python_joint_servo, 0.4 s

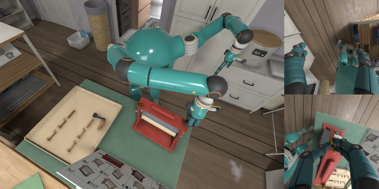R joints 135 34 -86 63 116 -97 81, 538 10 237, 0 0 -100, 92 -39 0, 5, tips 0 -11 145, 12 9 146, -12 13 147. L joints 113 137 -73 136 -62 98 -38, 240 420 182, 0 0 -100, 42 -91 0, 126, tips 0 75 145, 12 -74 147, -12 -74 147. Torso joints 426. Base. Camera 727 -286 782, -55 19 -81, 26 96 5
right.servo_j([2.359, 0.585, -1.507, 1.091, 2.032, -1.692, 1.418])
right.gripper.move(0.005)
right.move_thumb(0.000, -0.011, 0.145)
right.move_index(0.012, 0.009, 0.146)
right.move_middle(-0.012, 0.013, 0.147)
left.servo_j([1.981, 2.391, -1.279, 2.373, -1.077, 1.710, -0.667])
left.gripper.move(0.126)
left.move_thumb(0.000, 0.075, 0.145)
left.move_index(0.012, -0.074, 0.147)
left.move_middle(-0.012, -0.074, 0.147)
torso.move(0.426)
base.move(0.000, 0.000, 0.000)

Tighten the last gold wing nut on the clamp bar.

right.servo_j([2.360, 0.585, -1.506, 1.087, 2.032, -1.697, 1.413])
right.gripper.move(0.013)
right.move_thumb(0.000, -0.016, 0.145)
right.move_index(0.012, 0.014, 0.146)
right.move_middle(-0.012, 0.017, 0.147)
